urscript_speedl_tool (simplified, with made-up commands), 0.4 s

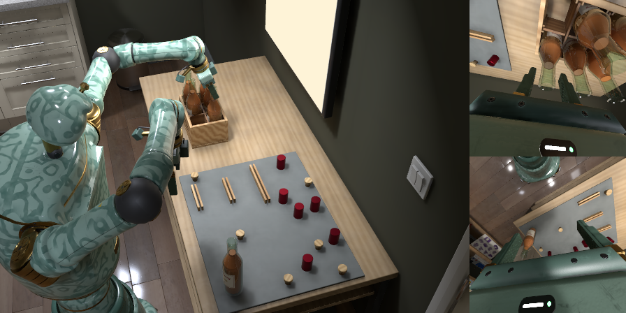R -175 980 949, 0 100 0, -2 0 100, 110. L -92 1115 1504, 33 94 10, -28 0 96, 46. Base. Camera 2161, -1 69 72, 100 1 0

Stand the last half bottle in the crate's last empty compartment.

right: speedl(in_tool([0.000, 0.000, 0.000, 0.00, 0.00, 0.00]), a=5)
right: rq_move(0)
left: speedl(in_tool([-0.059, -0.075, -0.159, 0.06, 0.00, 0.16]), a=5)
left: rq_move(149)
set_base([0.000, 0.000, 0.000])
